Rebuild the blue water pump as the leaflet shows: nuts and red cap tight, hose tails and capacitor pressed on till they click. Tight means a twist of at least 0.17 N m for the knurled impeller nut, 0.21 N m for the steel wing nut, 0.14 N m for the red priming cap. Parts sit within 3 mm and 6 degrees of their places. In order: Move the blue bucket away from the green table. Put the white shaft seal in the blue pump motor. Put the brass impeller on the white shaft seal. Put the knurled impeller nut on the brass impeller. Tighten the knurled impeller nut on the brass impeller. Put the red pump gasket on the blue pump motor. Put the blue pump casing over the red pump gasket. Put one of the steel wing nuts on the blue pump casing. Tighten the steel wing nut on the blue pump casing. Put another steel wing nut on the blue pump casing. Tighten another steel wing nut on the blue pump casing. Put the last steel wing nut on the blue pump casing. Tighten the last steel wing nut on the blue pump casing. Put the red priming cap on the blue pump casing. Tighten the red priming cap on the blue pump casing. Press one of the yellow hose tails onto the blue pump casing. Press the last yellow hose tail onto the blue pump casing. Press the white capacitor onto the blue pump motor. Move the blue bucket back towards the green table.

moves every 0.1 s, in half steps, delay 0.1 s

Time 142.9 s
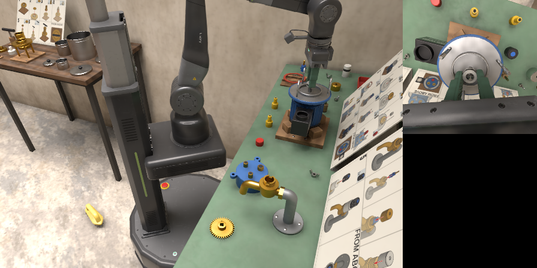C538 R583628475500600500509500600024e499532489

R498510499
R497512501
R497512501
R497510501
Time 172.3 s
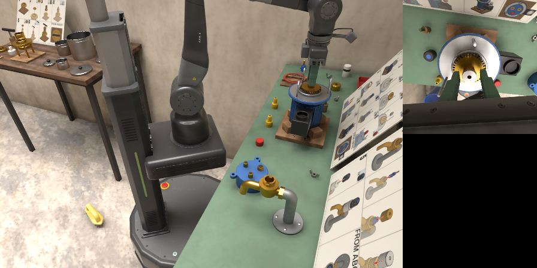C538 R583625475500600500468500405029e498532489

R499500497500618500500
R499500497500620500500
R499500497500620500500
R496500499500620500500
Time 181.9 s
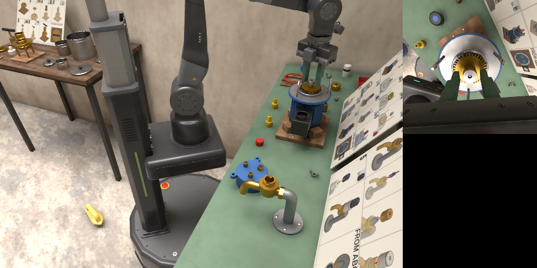C538 R583625475500600500578500437035e498532489

R500498500500380500500
R500500500500380500500
R500500500500380500500
R497500501500380500500
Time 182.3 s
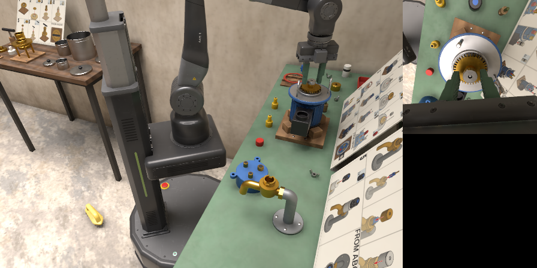C538 R583625475500600500597500522035e498532489

R497498501500380500500
R497498501500380500500
R500498500500380500500
R500498500500380500500
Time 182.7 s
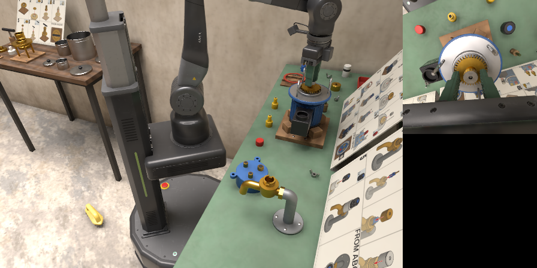C538 R583625475500600500543500590035e498532489

R498500499500380500500
R497500501500380500500
R499500502500380500500
R499498502500380500500
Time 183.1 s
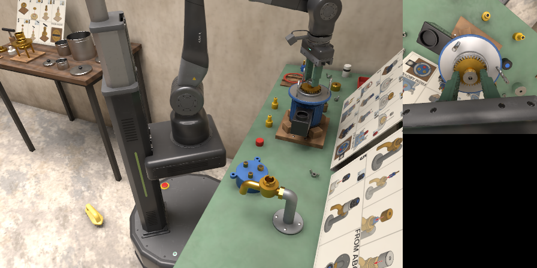C538 R583625475500600500456500590035e498532489

R498498499498380499500
R498498499498380499500
R500500500500380500500
R500500500500382500500
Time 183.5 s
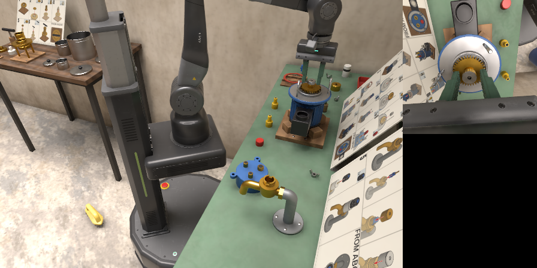C538 R583625475500600500402500521035e498532489

R500500500500382500500
R498498499500380500500
R498500499500380500500
R497500501500380500500
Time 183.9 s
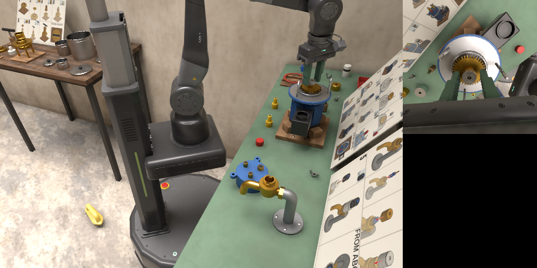C538 R583625474500600500422500437035e498532489

R497500501500380500500
R500498500501390498478
R500498500501444498500
R500498500500508500500
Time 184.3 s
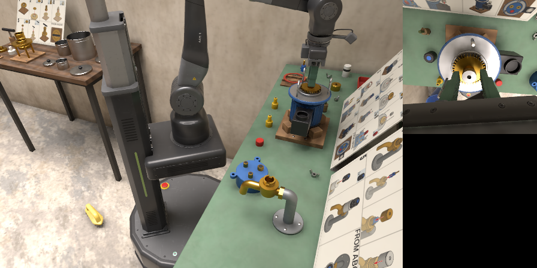C538 R583625475500600500481500402035e498532489

R498500499500566500500
R497500501500602500500
R496500499500618500500
R496500499500620500500
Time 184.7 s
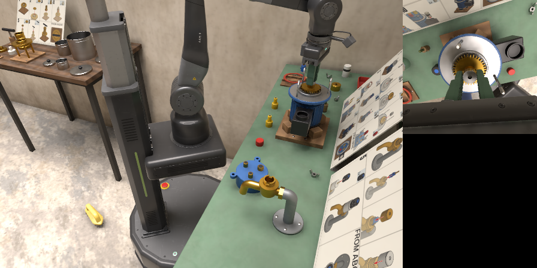C538 R583625475501600500425501434023e498532489

R496500499499620502500
R498500499499622502500
R498500499500622500500
R498500499500620500500
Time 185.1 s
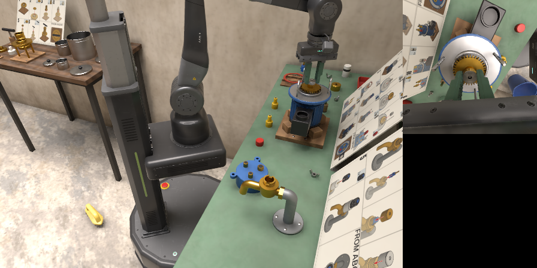C538 R583625475500600500402500518023e498532489

R496500499500620500500
R496500499502620501500
R496500499502620501500
R496500499500620500500
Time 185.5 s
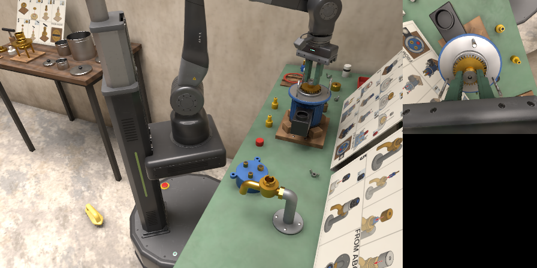C538 R583625475501600500452500588023e498532489

R496500499499620502500
R496500499501620503500
R496498499502620501500
R496498499500620500500
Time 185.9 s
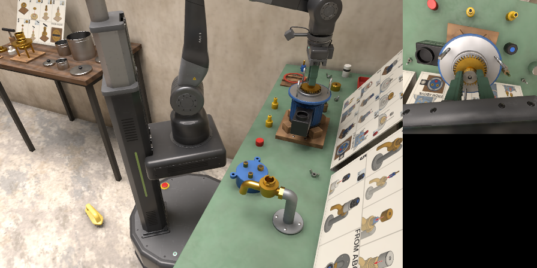C538 R583625475500600500539500592023e498532489

R496498499500620500500
R497498497500620500500
R497500497500620500500
R497500497500620500500
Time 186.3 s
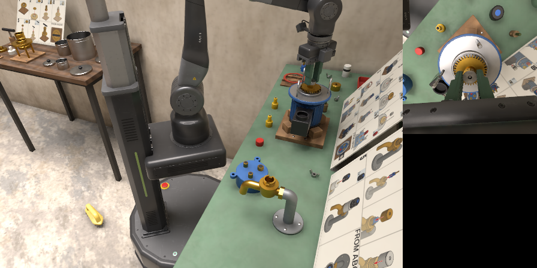C538 R583625475500600500596500527023e498532489

R496500499500620500500
R496500499500620500500
R496500499500620500500
R496500499500620500500
